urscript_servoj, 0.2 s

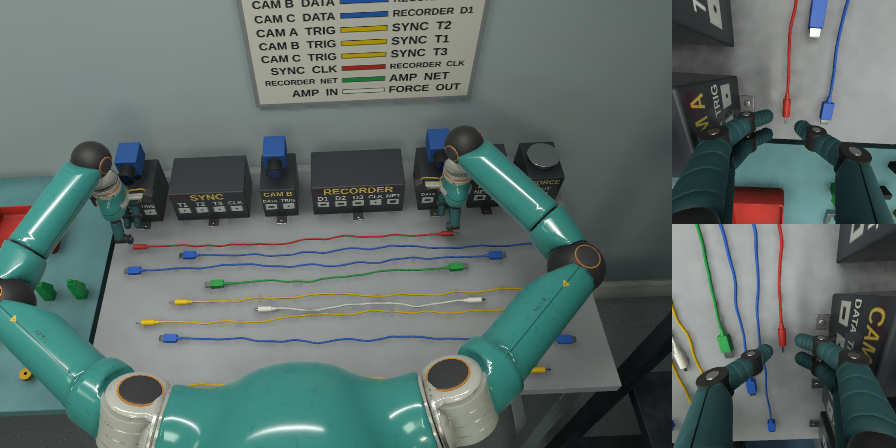R joints 92 74 -48 91 87 -99 38, 563 -320 844, 0 0 -100, 100 -1 0, 24, tips 0 -21 146, 12 20 147, -12 20 147. L joints 89 78 -47 84 87 -99 27, 572 381 845, 0 0 -100, -100 1 0, 23, tips 0 20 145, 12 -20 147, -12 -20 147. Torso joints 348. Base. Camera -201 -72 1913, 58 0 -81, -4 -100 -3
servoj([1.5975, 1.2923, -0.8408, 1.5829, 1.5268, -1.7332, 0.6634]) # right
rq_move(207) # right
set_thumb([0.000, -0.021, 0.146]) # right
set_index([0.012, 0.020, 0.147]) # right
set_middle([-0.012, 0.020, 0.147]) # right
servoj([1.5598, 1.3528, -0.8124, 1.4599, 1.5264, -1.7229, 0.4655]) # left
rq_move(208) # left
set_thumb([0.000, 0.020, 0.145]) # left
set_index([0.012, -0.020, 0.147]) # left
set_middle([-0.012, -0.020, 0.147]) # left
set_torso([0.348])
set_base([0.000, 0.000, 0.0000])

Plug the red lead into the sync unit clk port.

servoj([1.5685, 1.2898, -0.8449, 1.5811, 1.5122, -1.7047, 0.6540]) # right
rq_move(208) # right
servoj([1.5275, 1.3480, -0.8145, 1.4765, 1.5160, -1.6923, 0.4759]) # left
set_index([0.012, -0.020, 0.146]) # left
set_middle([-0.012, -0.020, 0.146]) # left
set_base([0.000, 0.000, -0.0001])
